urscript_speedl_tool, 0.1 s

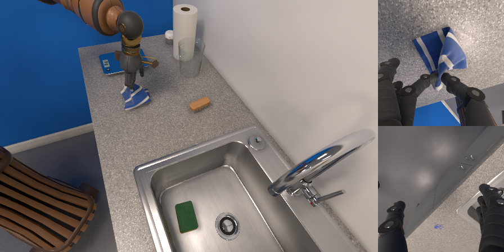R -148 371 -205, 0 100 0, 35 0 94, 126, tips 0 -75 145, 23 74 147, 0 74 147, -23 74 147. L -196 517 585, -16 99 -1, -10 -3 -99, 0, tips 0 8 145, 23 -78 145, 0 -8 146, -23 -79 145. Camera 1507, 5 80 60, 100 -6 0

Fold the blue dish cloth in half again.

speedl(in_tool([0.002, -0.011, 0.000, 0.00, 0.00, 0.01]), a=5) # right
rq_move(0) # right
set_thumb([0.000, 0.000, 0.000]) # right
set_index([0.000, 0.000, 0.000]) # right
set_middle([0.000, 0.000, 0.000]) # right
set_ring([0.000, 0.000, 0.000]) # right
speedl(in_tool([0.006, -0.007, 0.000, -0.12, -0.57, -0.89]), a=5) # left
rq_move(255) # left
set_thumb([0.000, 0.000, 0.000]) # left
set_index([0.000, 0.000, 0.000]) # left
set_middle([0.000, 0.000, 0.000]) # left
set_ring([0.000, 0.000, 0.000]) # left
